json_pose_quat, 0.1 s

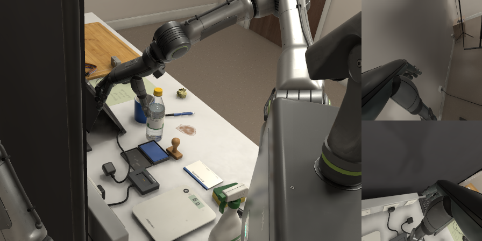R 480 -523 1089, 0 0 -100, 100 0 0, 114, tips 18 -13 147, 25 124 148, 5 125 149, -15 125 145, -33 123 122. L 709 -27 1159, 0 0 -100, -100 0 0, 114, tips 18 13 147, 25 -124 148, 5 -124 149, -15 -125 145, -33 -123 122. Camera 235 470 1787, 7 -81 -58, -98 -16 11
{"right": {"position": [0.480, -0.523, 1.089], "rotation": [0.002, -0.706, -0.708, 0.000], "gripper": 0.114, "thumb": [0.018, -0.013, 0.147], "index": [0.025, 0.124, 0.148], "middle": [0.005, 0.125, 0.149], "ring": [-0.015, 0.125, 0.145], "little": [-0.033, 0.123, 0.122]}, "left": {"position": [0.709, -0.027, 1.159], "rotation": [0.000, 0.707, -0.707, -0.001], "gripper": 0.114, "thumb": [0.018, 0.013, 0.147], "index": [0.025, -0.124, 0.148], "middle": [0.005, -0.124, 0.149], "ring": [-0.015, -0.125, 0.145], "little": [-0.033, -0.123, 0.122]}}

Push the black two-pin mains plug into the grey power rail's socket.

{"right": {"position": [0.479, -0.523, 1.089]}, "left": {"position": [0.708, -0.027, 1.160]}}
